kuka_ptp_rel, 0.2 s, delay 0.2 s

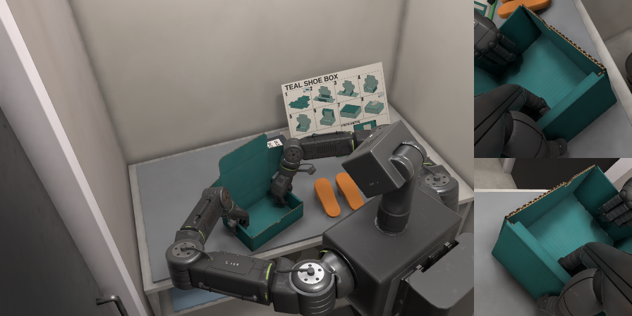R joints 76 32 -89 83 96 -66 -51, 523 -88 39, 5 -24 -97, -13 96 -24, 4, tips 14 31 104, 20 48 105, 3 47 102, -11 45 102, -23 47 91. L joints 83 40 -100 91 100 -57 -42, 511 131 47, 0 24 -97, -5 97 24, 9, tips 12 -31 103, 18 -52 104, 4 -52 103, -10 -53 100, -23 -54 92. Torso joints 729. Base. Camera -301 578 1203, 64 -38 -67, -57 -81 -9

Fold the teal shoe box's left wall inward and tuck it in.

R: GRIP(0.0)
L: PTP_REL {A1 0.44, A2 1.09, A3 1.34, A4 0.65, A5 1.72, A6 -0.63, A7 -0.85}
L: GRIP(37.2)
L: SET_thumb({thumb_x -0.1, thumb_y 14.7, thumb_z 1.9})
L: SET_index({index_x 0.0, index_y -11.8, index_z 1.2})
L: SET_middle({middle_x 0.0, middle_y -10.6, middle_z 0.8})
L: SET_ring({ring_x 0.0, ring_y -9.2, ring_z 1.0})
L: SET_little({little_x 0.0, little_y -9.2, little_z 0.0})
